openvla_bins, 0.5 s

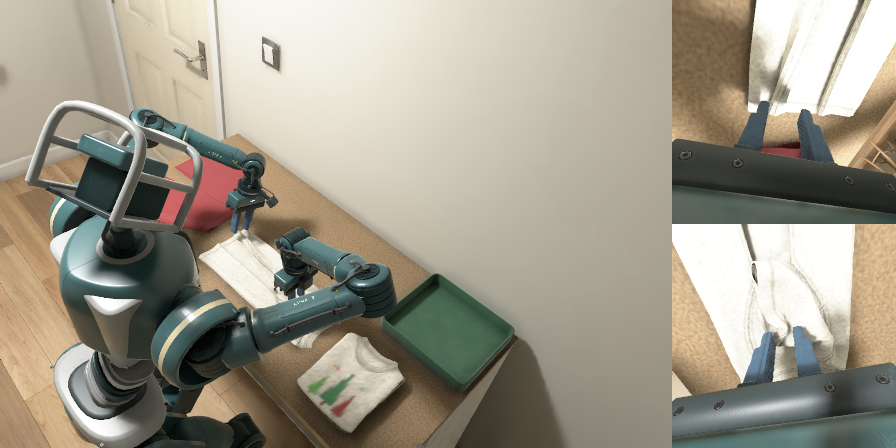R -105 193 1326, -5 71 70, 69 -49 54, 22. L -288 9 1506, -28 83 48, -63 22 -75, 34. Base. Camera 1097, 9 -73 -67

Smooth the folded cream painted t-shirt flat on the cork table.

128 140 141 128 128 128 51 129 139 140 121 122 133 79 128 128 128
